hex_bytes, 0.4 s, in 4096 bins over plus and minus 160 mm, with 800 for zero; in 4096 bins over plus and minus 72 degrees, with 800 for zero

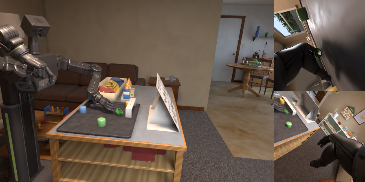R -376 188 728, 0 100 0, 98 0 18, 56, tips 13 5 105, 20 74 105, 5 74 105, -9 34 55, -18 33 50. L -139 496 1253, 84 47 26, -30 0 95, 59, tips 13 9 104, 13 -88 104, 5 -37 63, -9 -34 56, -18 -33 50. Base. Camera 521, 1 27 96, 100 -4 0

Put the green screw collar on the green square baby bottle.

8008008008008008004CD8008008008008008008008008008008008008008008007AB7F4850800800800463800800800800800800800800800800800800800800800800800800
